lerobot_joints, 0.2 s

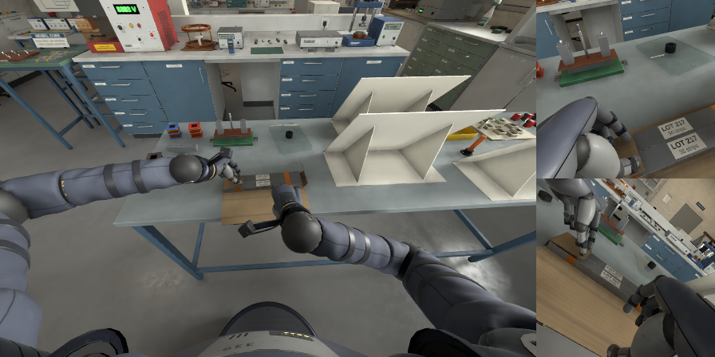R joints 36 23 -66 135 -6 -103 63, 428 -28 49, 29 4 -96, 95 10 30, 29, tips 15 16 124, 15 77 125, 6 43 74, -10 40 66, -21 39 60. L joints 78 51 -95 115 -140 48 -81, 550 103 41, 5 -49 -87, -99 -11 0, 9, tips 15 -30 125, 15 -64 125, 7 -44 74, -10 -40 66, -21 -39 60. Torso joints 668. Base. Head 0 49. Camera 128 0 517, 66 0 -75, 0 -100 0
{"right_j1.pos": 36.2, "right_j2.pos": 22.9, "right_j3.pos": -66.2, "right_j4.pos": 135.2, "right_j5.pos": -5.7, "right_j6.pos": -102.6, "right_j7.pos": 62.8, "right_grip.pos": 30, "right_thumb_x.pos": 14.6, "right_thumb_y.pos": 16.4, "right_thumb_z.pos": 124.2, "right_index_x.pos": 15.2, "right_index_y.pos": 77.1, "right_index_z.pos": 125.2, "right_middle_x.pos": 6.5, "right_middle_y.pos": 43.4, "right_middle_z.pos": 73.8, "right_ring_x.pos": -9.6, "right_ring_y.pos": 39.9, "right_ring_z.pos": 66.0, "right_little_x.pos": -20.9, "right_little_y.pos": 38.7, "right_little_z.pos": 59.7, "left_j1.pos": 77.8, "left_j2.pos": 50.7, "left_j3.pos": -94.6, "left_j4.pos": 114.7, "left_j5.pos": -140.1, "left_j6.pos": 48.0, "left_j7.pos": -81.3, "left_grip.pos": 9, "left_thumb_x.pos": 14.9, "left_thumb_y.pos": -29.8, "left_thumb_z.pos": 124.6, "left_index_x.pos": 15.3, "left_index_y.pos": -63.7, "left_index_z.pos": 125.4, "left_middle_x.pos": 6.5, "left_middle_y.pos": -43.6, "left_middle_z.pos": 74.5, "left_ring_x.pos": -9.5, "left_ring_y.pos": -40.5, "left_ring_z.pos": 66.0, "left_little_x.pos": -21.1, "left_little_y.pos": -39.2, "left_little_z.pos": 59.8, "t1.pos": 667.9, "forward.pos": 0.0, "left.pos": 0.0, "turn_left.pos": 0.0, "pan.pos": 0.0, "tilt.pos": 48.7}

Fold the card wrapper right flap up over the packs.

{"right_j1.pos": 36.2, "right_j2.pos": 22.9, "right_j3.pos": -66.2, "right_j4.pos": 135.2, "right_j5.pos": -5.7, "right_j6.pos": -102.6, "right_j7.pos": 62.8, "right_grip.pos": 30, "right_thumb_x.pos": 14.7, "right_thumb_y.pos": 16.4, "right_thumb_z.pos": 124.2, "right_index_x.pos": 15.2, "right_index_y.pos": 77.2, "right_index_z.pos": 125.1, "right_middle_x.pos": 6.5, "right_middle_y.pos": 43.4, "right_middle_z.pos": 73.9, "right_ring_x.pos": -9.7, "right_ring_y.pos": 39.9, "right_ring_z.pos": 66.0, "right_little_x.pos": -20.7, "right_little_y.pos": 38.6, "right_little_z.pos": 59.7, "left_j1.pos": 77.2, "left_j2.pos": 50.1, "left_j3.pos": -94.4, "left_j4.pos": 114.4, "left_j5.pos": -140.8, "left_j6.pos": 47.9, "left_j7.pos": -80.5, "left_grip.pos": 9, "left_thumb_x.pos": 15.9, "left_thumb_y.pos": -30.8, "left_thumb_z.pos": 124.6, "left_index_x.pos": 14.7, "left_index_y.pos": -64.6, "left_index_z.pos": 125.8, "left_middle_x.pos": 5.7, "left_middle_y.pos": -43.8, "left_middle_z.pos": 74.5, "left_ring_x.pos": -9.5, "left_ring_y.pos": -40.4, "left_ring_z.pos": 66.1, "left_little_x.pos": -20.8, "left_little_y.pos": -38.6, "left_little_z.pos": 59.6, "t1.pos": 667.9, "forward.pos": 0.0, "left.pos": 0.0, "turn_left.pos": 0.0, "pan.pos": 0.0, "tilt.pos": 48.7}
